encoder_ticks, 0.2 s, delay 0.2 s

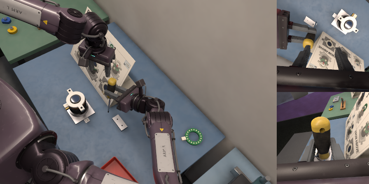R joints 107 72 -124 118 -10 48 -100, 415 -85 1131, -9 96 -27, 97 3 -23, 32. L joints 155 0 -122 98 -47 61 28, 405 -46 1237, 0 1 -100, -28 96 1, 56. Torso joints 794. Base. Camera 73 -474 1937, 43 32 -85, 64 -77 4
3264,2866,637,3385,1937,2592,908,32,3815,2051,657,3157,1510,2738,2365,56,794,0,0,2048

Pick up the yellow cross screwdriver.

3253,2855,636,3420,1977,2541,792,0,3806,2040,668,3153,1515,2730,2264,56,794,0,0,2048
